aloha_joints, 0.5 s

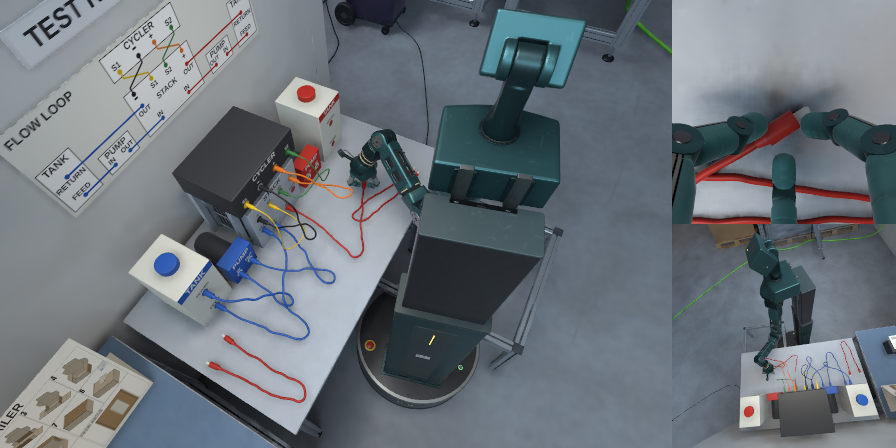R joints -43 12 101 34 -99 101, 345 312 853, 20 3 -98, 62 -78 10, 29, tips 0 -23 152, 20 11 152, -20 11 152. Torso joints 705. Base. Camera -508 115 2055, 47 18 -86, 25 -97 -6
[-0.758, 0.217, 1.764, 0.592, -1.725, 1.760, 0.20, 0.000, -0.023, 0.152, 0.020, 0.011, 0.152, -0.020, 0.011, 0.152, 0.705, 0.000, 0.000, 0.000]

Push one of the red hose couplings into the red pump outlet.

[-0.762, 0.195, 1.725, 0.580, -1.665, 1.717, 0.16, 0.000, -0.018, 0.152, 0.020, 0.012, 0.153, -0.016, 0.009, 0.152, 0.705, 0.000, 0.000, 0.000]
